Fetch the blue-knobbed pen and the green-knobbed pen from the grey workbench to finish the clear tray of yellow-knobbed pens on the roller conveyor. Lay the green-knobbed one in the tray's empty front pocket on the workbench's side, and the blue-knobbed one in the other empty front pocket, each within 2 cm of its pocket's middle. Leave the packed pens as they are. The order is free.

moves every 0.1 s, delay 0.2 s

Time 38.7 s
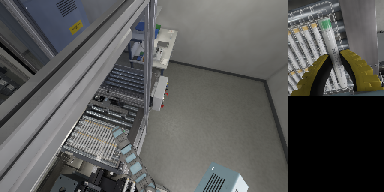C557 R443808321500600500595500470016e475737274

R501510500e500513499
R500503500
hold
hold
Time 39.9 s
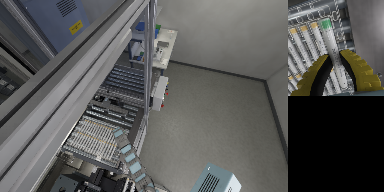C557 R440818322496600501595504470016e474742274

R495519502502500505500
R496518501502500504500
R498514501502500503500
R499510501
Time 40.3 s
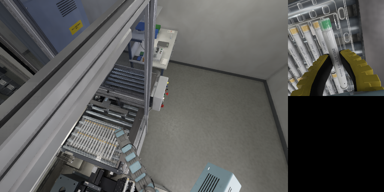C557 R438825323489599503595511470016e474744275

R500506500
hold
hold
hold
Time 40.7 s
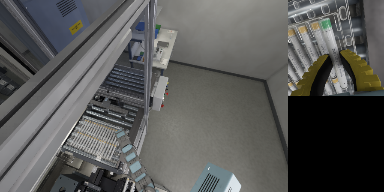C557 R437829323487599504595514471016e475746274

hold
hold
R500500501
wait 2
R500500500
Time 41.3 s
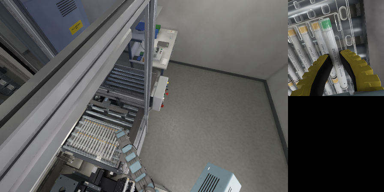C557 R437829323487599504595514471016e475746274

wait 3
R499502500
R499504500
R500505500
R500504500
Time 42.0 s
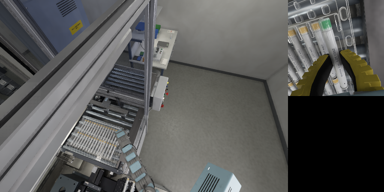C557 R437829323487599504595514471016e475747275

R499504500
R499504500
R501503500
R501502500
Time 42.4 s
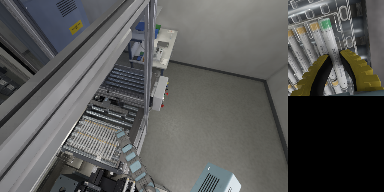C557 R437832323487599504595514471016e475748275

hold
R500501500
R500502500
R500500500
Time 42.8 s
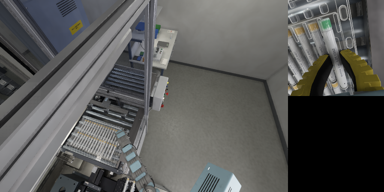C557 R437833323487599504595514471016e475749275

hold
hold
hold
hold
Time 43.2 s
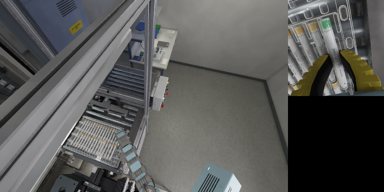C557 R437833323487599504595514471016e475749275

hold
R500500500500500500514
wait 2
R502502500500500500490
hold
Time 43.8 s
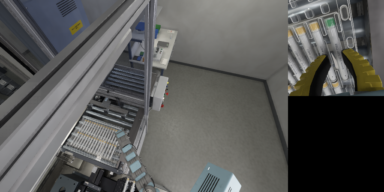C557 R437832323487599504595514471029e475749275

hold
R499500500500500500503
hold
hold
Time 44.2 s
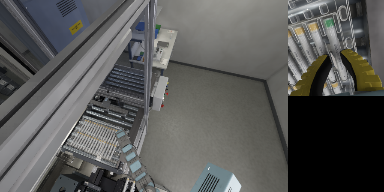C557 R437833323487599504595514471021e475749275

R501501500
hold
hold
R501491500
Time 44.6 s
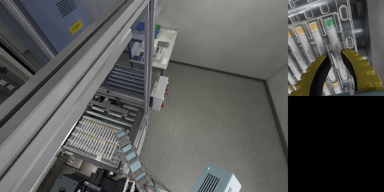C557 R437833323487599504595514471024e475749275

R503479500499499498500
R508469503499496496500
R517466507498492494505
R529474513498488492500
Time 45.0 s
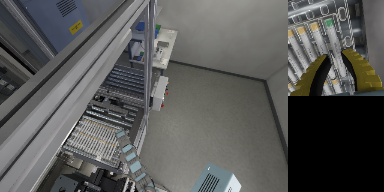C557 R438826323489599503595512472024e475744275

R536484520498486492507
R542493522498485494500e518496521
R543496524499484497500e520491519
R543499523499484499500e524496518
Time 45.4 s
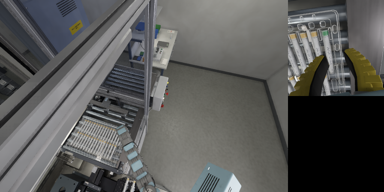C557 R449817328497600501599503486035e479743279

R544500526500486499503e526503519
R543500526500487499500
R542499525500487500500
R544500522500486500500
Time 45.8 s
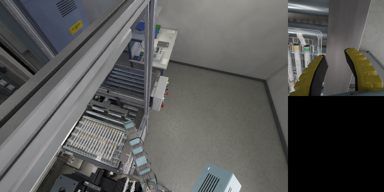C557 R470816341500600500599500512039e492742289

R547501520500487500500e527499516
R546503518500488500500e525492515
R545502517500488500500e526496514
R545502514501487500500e527503510
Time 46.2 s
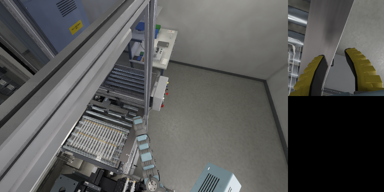C557 R490816351499600500595501532039e504741297

R547504513501488500500e529507509
R547505512500488500500
R549506510500488500500
R548505507500488500500
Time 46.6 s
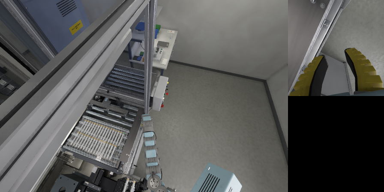C557 R507817356499600500588501547039e514743300

R549505505500488499500
R550504505500487499500
R551503505501487500500
R552503504501487500500
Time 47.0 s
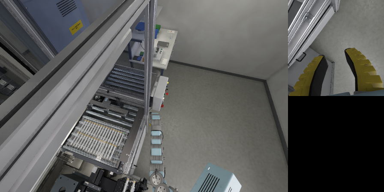C557 R532820360500600499576501565039e532748304

R551503500500487500500
R549504497500487500500
R548504495500487500500e533507498
R549504493500487500500e533506497
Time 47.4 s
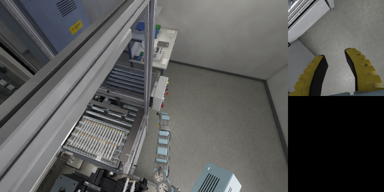C557 R552821361500600500564500577039e544751305

R549504492500487500500
R549504491500487500500
R550504491500487500500
R550505489500487500500
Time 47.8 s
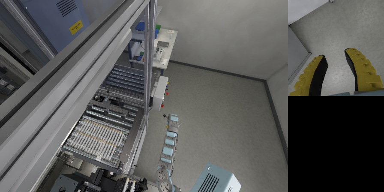C557 R573823358500600500547501588039e559754303

R547505488500488500500
R537503490500490500500
R527502493500493500500
R514502496500496500500
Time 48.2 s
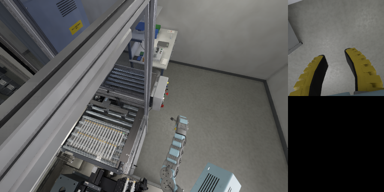C557 R595825354500600500528500596039e576758300

hold
hold
hold
hold
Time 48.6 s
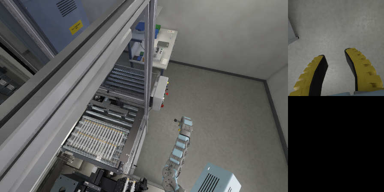C557 R602825352499600500521500598039e582760299

hold
hold
R500500499
hold
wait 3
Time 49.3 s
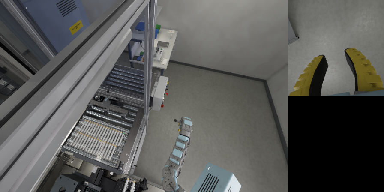C557 R602825352500600500522500598039e582760299

B502500500
B505500500
B508501500
B512501500
B515500500
B518500500
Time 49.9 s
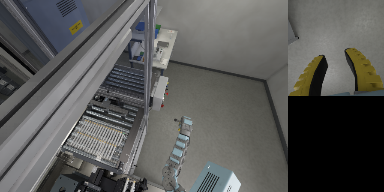C557 R602825354500600500522500598039e583760302

B522500500
B525500500
B528501500
B532501500
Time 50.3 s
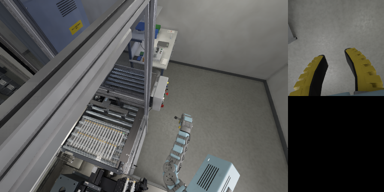C557 R604825361500600500522500598039e585760308

B535500499
B538500499
B540501500
B543501500
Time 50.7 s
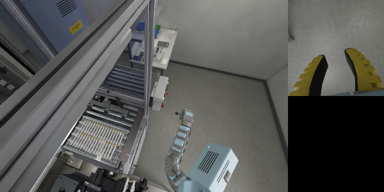C557 R609825374500600500522500598039e589760321

B546500500
B549501500
B551501500
B554500499
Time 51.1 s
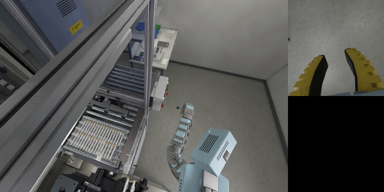C557 R616825395500600500522500598039e597760344

B556501499
B558502500
B560501500
B563500500
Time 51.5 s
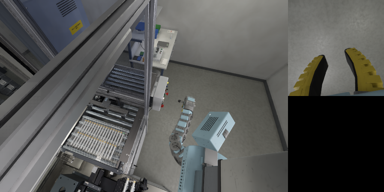C557 R622825414500600500522500598039e602760361

B565501499
B566502499
B568501500
B569501500
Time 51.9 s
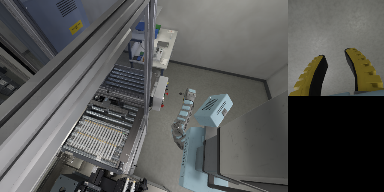C557 R631825441500600500522500598039e611760388

B571502500
B572501499
B573501499
B573502500
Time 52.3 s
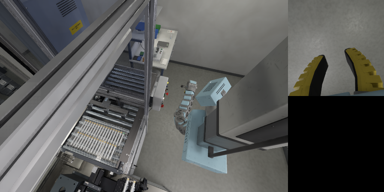C557 R640825470500600500522500598039e620760417

B574501500
B575501499
R501500500 B575502499
B575502500
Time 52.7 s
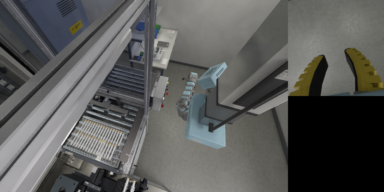C557 R650825500500600500522500598039e630760447

B576501500
B576501500
B576502499
B575502499
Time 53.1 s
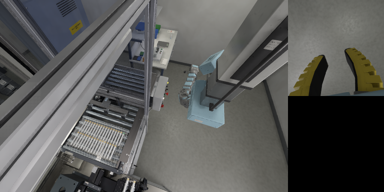C557 R660825532500600500522500597039e640760479

B575502500
B574502500
B573501499
B572501499
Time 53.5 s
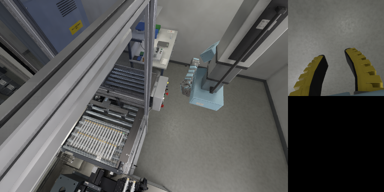C557 R671825564500600500523500597039e651760511

B571502500
B570502500
B568502500
B567502499
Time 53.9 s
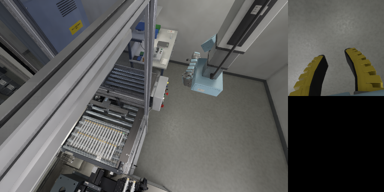C557 R681825594500600500523500597039e661760541

B565501499
B563501500
B561502500
B560502500
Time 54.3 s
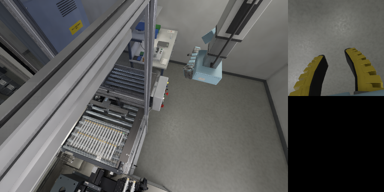C557 R690825623500600500523500597039e670760569

B558502500
B555501499
B552501499
B550502500
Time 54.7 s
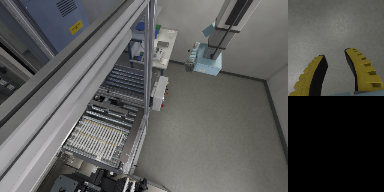C557 R698825648500600500523500597039e678760595

B547501500
B545501500
B542502500
B539501500
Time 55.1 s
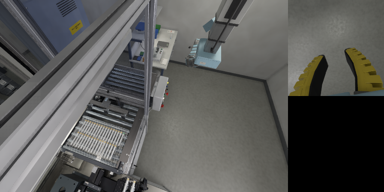C557 R705825669500600500523500597039e685760616

B536500499
B533501499
B530501500
B526501500
